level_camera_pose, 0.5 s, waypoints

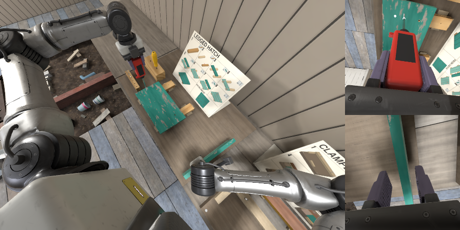R 134 561 -17, 25 96 16, 55 0 -83, 42. L -165 407 425, 8 99 -11, 84 0 55, 42. Base. Head 41 68. Camera 712, 0 93 38, 100 0 0
R534640246525596516555500417042 L459602356508599489584500555042 B500500500 E500500

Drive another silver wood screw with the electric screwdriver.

L496601323508599489584500555031
